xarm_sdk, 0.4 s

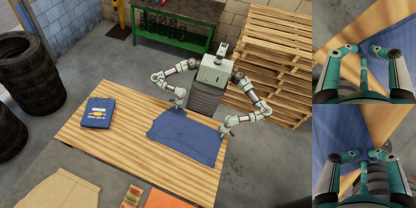R 274 -223 15, 1 0 -100, -100 4 -1, 25, tips 0 -21 146, 18 10 145, -17 10 145. L 402 264 16, 0 0 -100, 100 -7 0, 33, tips 0 25 146, 21 -12 146, -21 -13 146. Base. Camera 1472 -39 1604, -57 -20 -80, -39 92 4
right.set_servo_cartesian([274.3, -223.4, 15.5, -179.7, -0.1, -92.2])
right.set_gripper_position(151)
right.move_thumb(0.0, -21.1, 145.7)
right.move_index(17.8, 10.3, 145.2)
right.move_middle(-17.4, 10.2, 145.1)
left.set_servo_cartesian([401.5, 264.1, 15.9, 179.9, 0.1, 85.9])
left.set_gripper_position(200)
left.move_thumb(0.0, 24.6, 146.5)
left.move_index(21.4, -12.4, 146.3)
left.move_middle(-21.4, -12.6, 146.4)
base.move(0.0, 0.0, 0.0)

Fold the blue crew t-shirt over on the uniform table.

right.set_servo_cartesian([274.5, -223.7, 13.3, -179.8, -0.2, -92.2])
right.set_gripper_position(0)
right.move_thumb(0.0, -11.2, 142.6)
right.move_index(7.0, 4.4, 141.4)
right.move_middle(-6.5, 3.9, 141.1)
left.set_servo_cartesian([400.3, 264.7, 13.3, 180.1, 0.0, 85.9])
left.set_gripper_position(0)
left.move_thumb(0.0, 6.7, 140.0)
left.move_index(1.7, -1.0, 137.3)
left.move_middle(-0.5, -0.5, 137.1)
